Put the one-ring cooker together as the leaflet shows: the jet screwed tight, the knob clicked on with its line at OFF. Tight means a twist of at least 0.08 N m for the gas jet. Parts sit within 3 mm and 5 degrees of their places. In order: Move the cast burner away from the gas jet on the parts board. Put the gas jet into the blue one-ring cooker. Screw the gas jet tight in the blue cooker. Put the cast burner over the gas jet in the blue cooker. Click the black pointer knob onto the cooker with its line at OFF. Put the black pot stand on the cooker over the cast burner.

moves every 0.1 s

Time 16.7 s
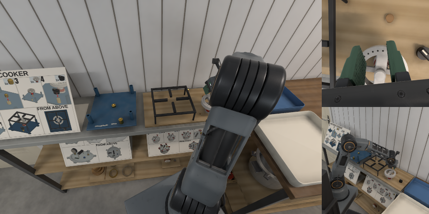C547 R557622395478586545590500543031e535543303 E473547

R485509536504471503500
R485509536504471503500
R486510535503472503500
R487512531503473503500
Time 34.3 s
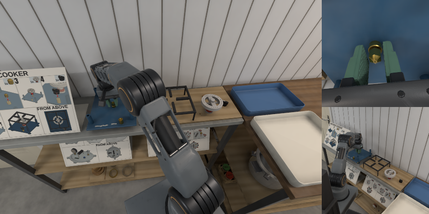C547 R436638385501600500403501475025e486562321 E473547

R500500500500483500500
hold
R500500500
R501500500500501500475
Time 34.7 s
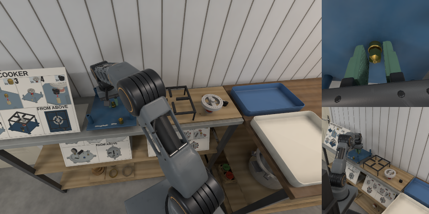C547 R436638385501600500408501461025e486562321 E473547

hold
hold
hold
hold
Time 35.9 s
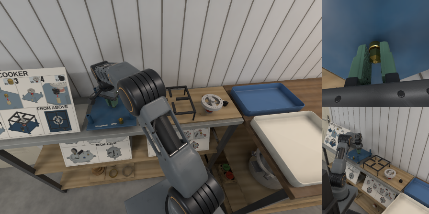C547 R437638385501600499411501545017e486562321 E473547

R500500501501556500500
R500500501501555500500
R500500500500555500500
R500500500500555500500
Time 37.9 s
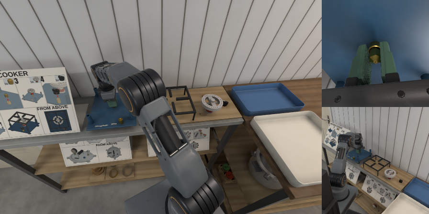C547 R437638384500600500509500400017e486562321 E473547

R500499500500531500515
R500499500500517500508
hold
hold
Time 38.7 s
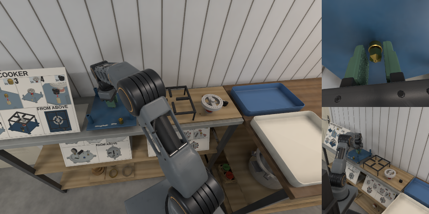C547 R436638385501600500487500401025e486562321 E473547

hold
hold
hold
R500500500500477500500
R500500500500453500500
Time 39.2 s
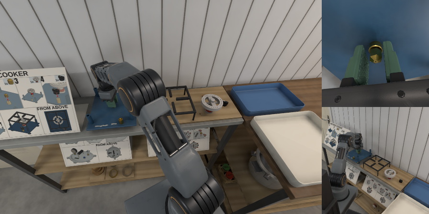C547 R437638385501600500501500400025e486562321 E473547

R500500500500446500500
R500499500500446500500
R500499500499445500500
R500500500499444500500
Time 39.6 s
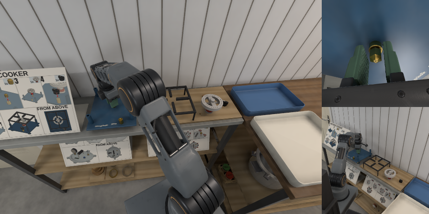C547 R436637385501600500575499434025e486562321 E473547

R501501500500445500500
R501500500500445501500
R500499500499444500500
R500500500499445500500
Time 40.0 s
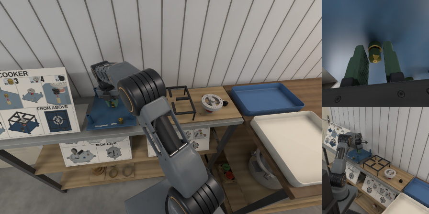C547 R437638385500600500599500512025e486562321 E473547

R500501500500446500500
R500500500500446500500
R500500500500445500500
R500500500500445500500
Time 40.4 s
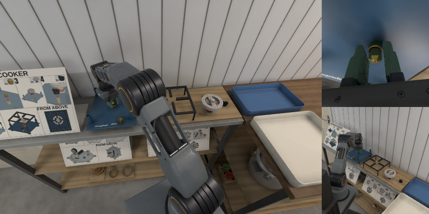C547 R437638385501600500558500581025e486562321 E473547

R500499500500445500500
R500500500499446500500
R500500500499445500500
R500500500500445500500
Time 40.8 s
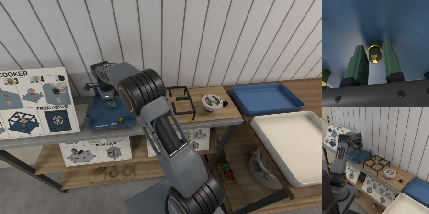C547 R437638385501600500468501595025e486562321 E473547

R500500500500445500500
R500500500500445500500
R500500500499444500500
R500499500499445500500
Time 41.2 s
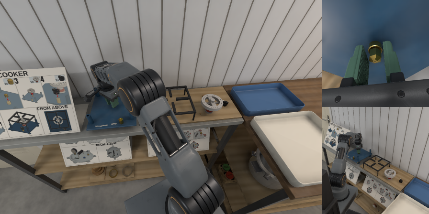C547 R437638385501600500413501549025e486562321 E473547

R500500500500446501500
R500500500500447501500
R500500500500456500500
R500500500500468500500
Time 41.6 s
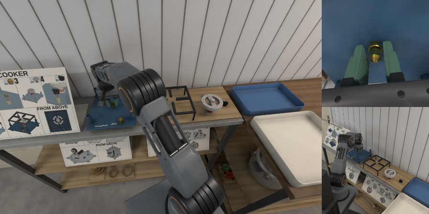C547 R436638385501600500403500475025e486562321 E473547

R500500500500483500500
hold
R500500500500499500500
R500500500500500500475
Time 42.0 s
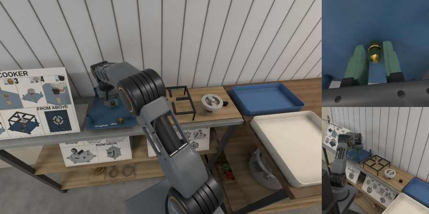C547 R436638385501600500408501461025e486562321 E473547

hold
hold
hold
hold
hold
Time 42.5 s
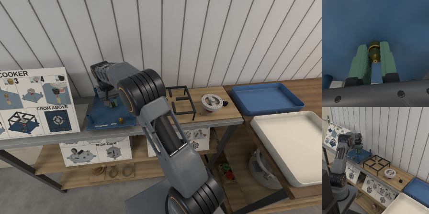C547 R436638385501600500408501461017e486562321 E473547

hold
hold
R500500500500523500500
R500500500500547500500
R500500500500554500500
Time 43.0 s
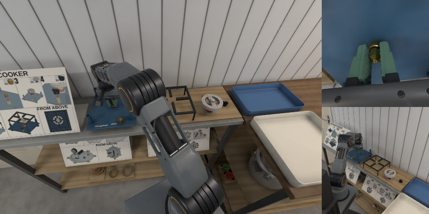C547 R437638385500600500400500505017e486562321 E473547

R500500500500555500500
R500500500500555500500
R500500500500556500500
R500500500500556500500
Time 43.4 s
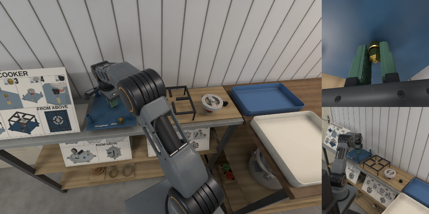C547 R437638385500600500436500577017e486562321 E473547

R500500500501556499500
R500500500500555499500
R500500500500554500500
R500500500500555500500
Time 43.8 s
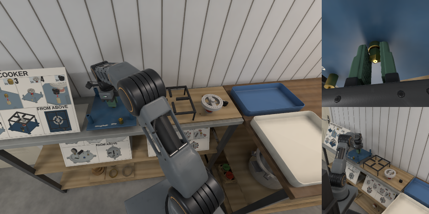C547 R437638385500600500514500599017e486562321 E473547

R500499500500555500500
R500499501501556500500
R500499501501555500500
R500499501500555500500
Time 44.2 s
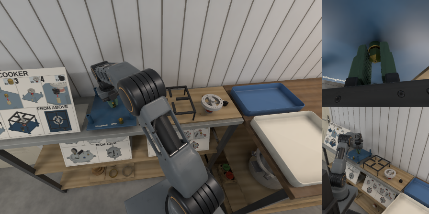C547 R437638385500600500583500556017e486562321 E473547

R500499501500556500500
R500499501501556499500
R500499501501555499500
R500499501501555500500
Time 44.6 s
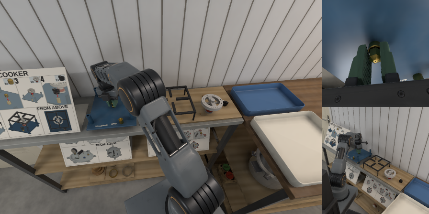C547 R437638385501600500597499475017e486562321 E473547

R500499501501555500500
R500499501500555500500
R500499501500555500500
R500499501501556500500
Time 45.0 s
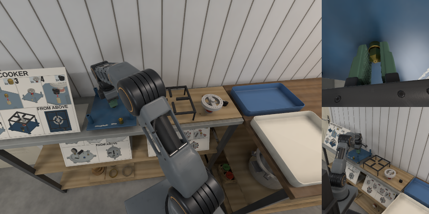C547 R437638385500600499546499411017e486562321 E473547

R500499501501554500500
R500499501501543500500
R500499501500530500514
R500499500500517500508
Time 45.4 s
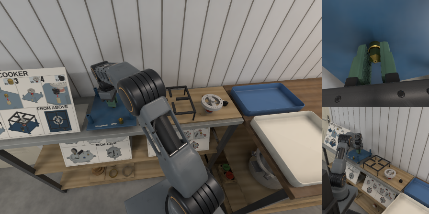C547 R436638385500600499490499401017e486562321 E473547

hold
hold
hold
hold
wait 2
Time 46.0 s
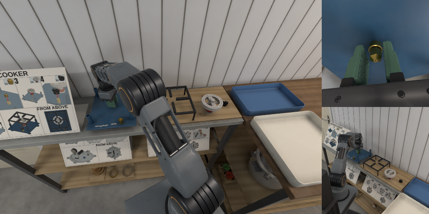C547 R436638385500600500488500401025e486562321 E473547

R501500500500477500500
R501500500500454500500
R500500500500445500500
R500500500500445500500
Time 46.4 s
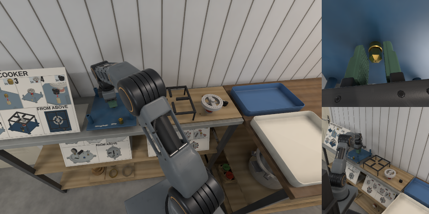C547 R437638385500600500542500409025e486562321 E473547

R500500500500445500500
R500500500500445500500
R500500500499444500500
R500500500499444500500
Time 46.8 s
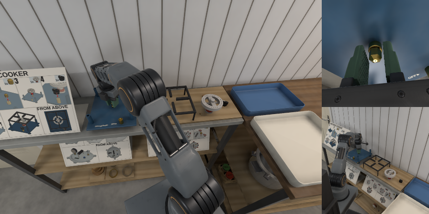C547 R437638385500600500596500471025e486562321 E473547

R500500501500445500500
R500500500500444500500
R500500500500445500500
R500500500499445500500
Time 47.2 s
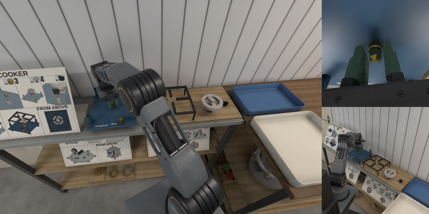C547 R437638385500600500586500552025e486562321 E473547

R500500500499445500500
R500500500500445500500
R500500500500445500500
R500500500500446500500
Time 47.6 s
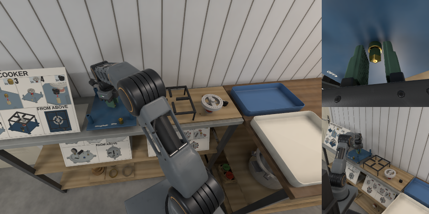C547 R437638385501600500519500598025e486562321 E473547

R500500500500446500500
R500499500499445500500
R500500500499444500500
R500500500500445501500
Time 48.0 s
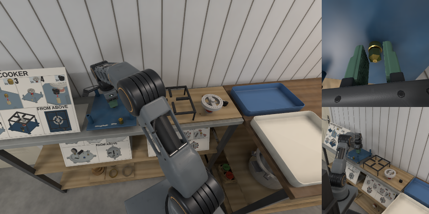C547 R436638385501600500440501580025e486562321 E473547

R501500500500444501500
R501500500500445500500
R500500500500446500500
R499500500500447500500
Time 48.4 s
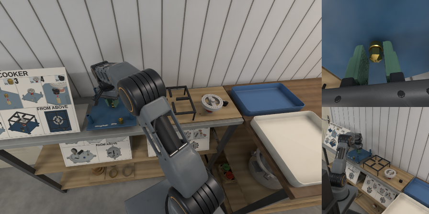C547 R437638385500600500400500509025e486562321 E473547

R500500500500457500500
R500500500500469500500
R500499500500484500500
hold
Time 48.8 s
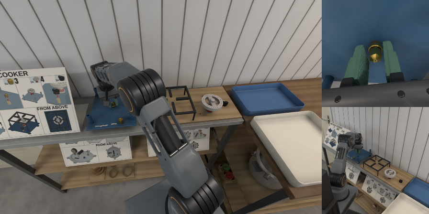C547 R437638385501600500408501461025e486562321 E473547

hold
R500500500500500500475
hold
hold
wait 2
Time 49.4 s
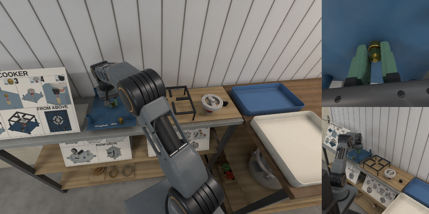C547 R436638385501600500408501461018e486562321 E473547

hold
hold
hold
R500500500500523500500
R500500500500547500500
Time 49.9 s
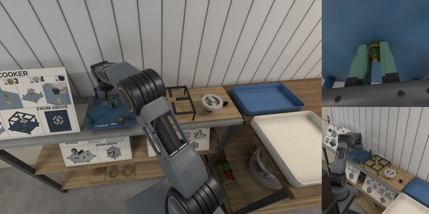C547 R437638385501600500403501474017e486562321 E473547

R500500500500555500500
R500500500500555500500
R500500500500555500500
R500500500500555500500
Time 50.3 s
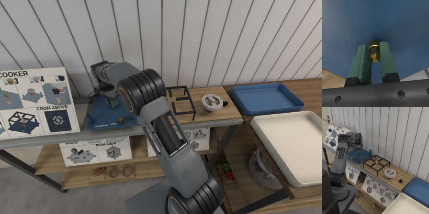C547 R437638385500600500416500554017e486562321 E473547

R500500500500555500500
R500500500500554500500
R500500500500555499500
R500500500500556499500
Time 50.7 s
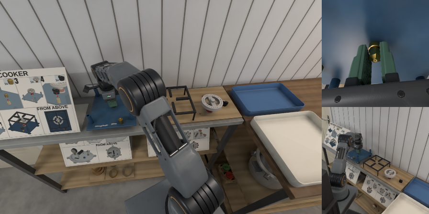C547 R437638385500600500484501599017e486562321 E473547

R500500500501555500500
R500500500501555500500
R500500501500555500500
R500500501500555500500
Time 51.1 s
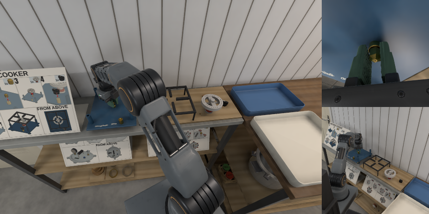C547 R437638385500600500563500578017e486562321 E473547

R500500501500555500500
R500500501500556500500
R500500501501555499500
R500500501501555499500
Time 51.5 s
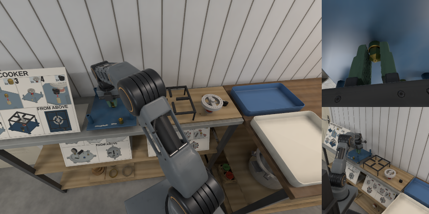C547 R437638385500600500600500505017e486562321 E473547

R500500501500554500500
R500500501500556500500
R500500501501555500500
R500500501501554500500
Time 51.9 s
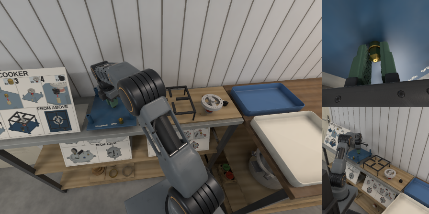C547 R436638385500600500571500430017e486562321 E473547

R500500501500555500500
R500500501500554500500
R500500501501543500500
R501500501501529500514
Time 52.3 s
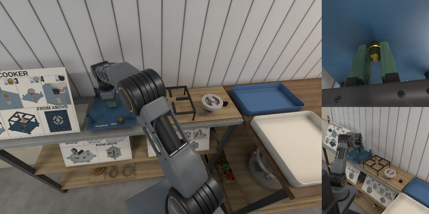C547 R436638385500600500504500400017e486562321 E473547

R501500500500516500508
hold
hold
hold
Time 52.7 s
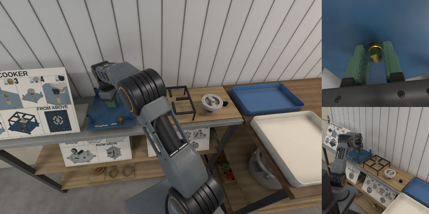C547 R437638385500600500489500401025e486562321 E473547

hold
hold
hold
R499499500500477500500
R499499500500453500500
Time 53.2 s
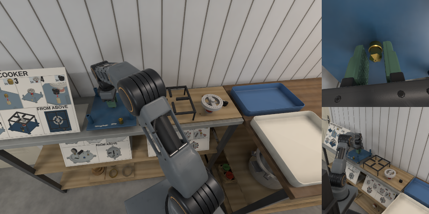C547 R436638385500600500514500401025e486562321 E473547

R500500500500446500500
R500500500500445500500
R500500500500445500500
R499500500500444500500
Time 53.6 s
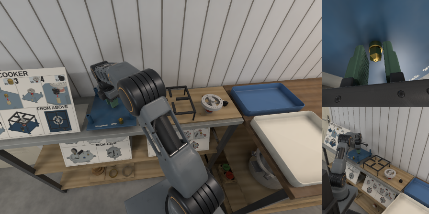C547 R436638385500600500583500444025e486562321 E473547

R500500500499444500500
R500500501499445500500
R500500501500445500500
R500499500500446500500
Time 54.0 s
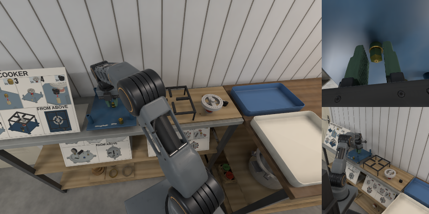C547 R436638385501600500597500524025e486562321 E473547

R500499499500445500500
R500500500500445500500
R500500500499445500500
R500500500499445500500
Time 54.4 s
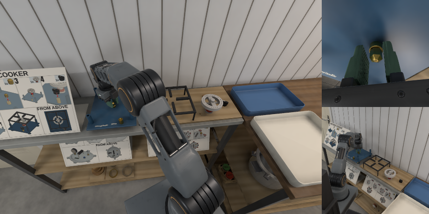C547 R436637385501600500547500588025e486562321 E473547

R500500500500444500500
R500500500500445500500
R500500500500445500500
R500500500500445501500
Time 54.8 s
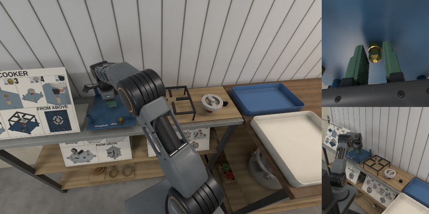C547 R436638385500600500457500590025e486562321 E473547

R500500500499444500500
R501500500499444500500
R500500500500445500500
R500499500500446501500
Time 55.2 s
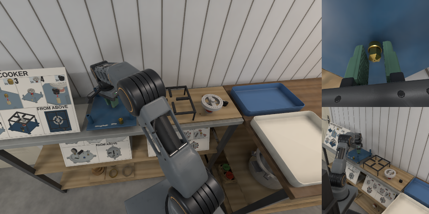C547 R436637385501600500407501537025e486562321 E473547

R500500500500446500500
R500500501500448500500
R500500500500457500500
R500500500500470500475
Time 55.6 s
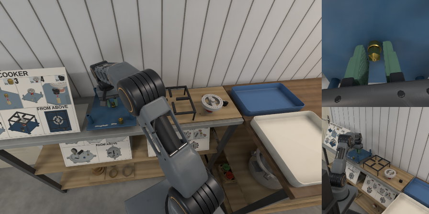C547 R436638385501600500405501469025e486562321 E473547

R500500500500485500500
hold
hold
hold
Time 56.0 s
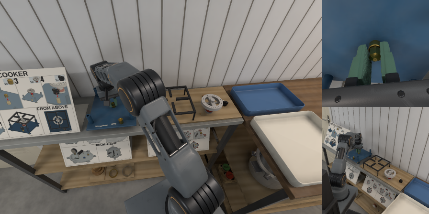C547 R436638385501600500408501461017e486562321 E473547

hold
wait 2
R499500500500523500500
R499500500500546500500
R499500500500555500500
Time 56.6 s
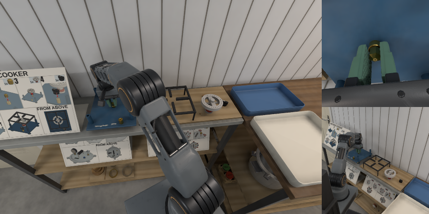C547 R436638385501600500400501493017e486562321 E473547

R499500500500557500500
R499500500501556500500
R499500500501556500500
R499500500500556500500
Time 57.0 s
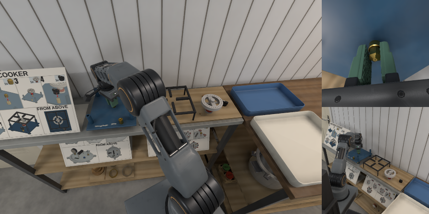C547 R437638385501600500428501569017e486562321 E473547

R498500500500557500500
R498500500501555500500
R498500500501556500500
R498500500501557501500
